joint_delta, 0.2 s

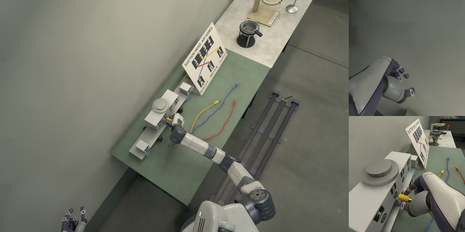R joints 44 9 -39 84 -8 -84 105, 716 -96 184, 52 32 -79, 53 -85 0, 8, tips 16 32 124, 15 65 126, 6 45 63, -10 43 56, -22 41 51. L joints -37 71 100 142 70 -90 121, 364 434 567, 89 -30 -33, -31 -95 3, 15, tips 15 -25 124, 15 -68 125, 6 -44 74, -10 -40 66, -21 -39 60. Torso joints 749. Base. Camera 86 80 1549, 42 -14 -90, -44 -89 -7

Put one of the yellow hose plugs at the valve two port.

R473521497538485512540506t499495500i499504499m500499506r500498506l501498505 L500500500500500500500501t500500500i500500500m500500500r500500500l501500500 B500500500
